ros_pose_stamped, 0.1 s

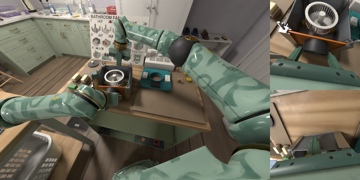R 657 -60 927, 1 22 -98, -34 -92 -21, 0. L 464 14 906, 60 -22 -77, -35 -94 0, 77. Base. Head -17 50. Camera 185 -22 1263, 61 -19 -77, -29 -96 0
right_pose: {position: {x: 0.6574, y: -0.0602, z: 0.9267}, orientation: {x: -0.979, y: 0.173, z: 0.015, w: 0.109}}
right_gripper: {position: 0.0000}
left_pose: {position: {x: 0.4642, y: 0.0138, z: 0.9056}, orientation: {x: 0.926, y: -0.169, z: 0.333, w: 0.059}}
left_gripper: {position: 0.0768}
base: {forward: 0.0000, left: 0.0000, turn_left: 0.000}
head: {pan: -0.296, tilt: 0.874}

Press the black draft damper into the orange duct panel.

right_pose: {position: {x: 0.6538, y: -0.0584, z: 0.9260}, orientation: {x: -0.979, y: 0.172, z: 0.018, w: 0.109}}
left_pose: {position: {x: 0.4696, y: 0.0125, z: 0.9041}, orientation: {x: 0.925, y: -0.171, z: 0.334, w: 0.060}}
left_gripper: {position: 0.0677}
base: {forward: -0.0001, left: 0.0000, turn_left: 0.000}
